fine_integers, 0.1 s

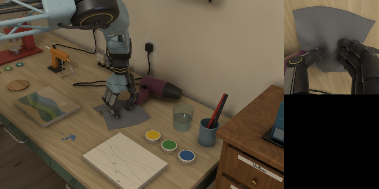R 784 -29 774, 0 0 -100, -96 28 0, 38, tips 0 -30 176, 30 31 178, 0 31 178, -30 29 178. Camera 40 -830 1534, 62 57 -53, 69 -73 2
78430,-2917,77373,18814,-25121,58,3812,0,-3028,17551,3034,3139,17777,0,3114,17759,-3034,2908,17808

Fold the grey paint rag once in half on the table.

78786,-3031,77056,18846,-25149,83,3104,0,-2631,17550,3034,2809,17782,0,2716,17759,-3034,2411,17809
